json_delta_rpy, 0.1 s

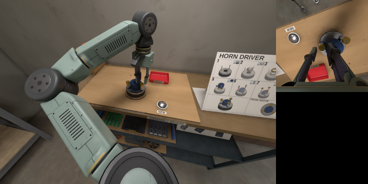R 638 -14 133, 0 0 -100, 48 88 0, 32. Base. Camera 237 1 436, 71 1 -70, 2 -100 0

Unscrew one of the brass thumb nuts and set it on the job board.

{"arm": {"position": {"x": 0.2, "y": -0.2, "z": -4.9}, "rotation": {"roll": 0.0, "pitch": -0.2, "yaw": -0.4}}}
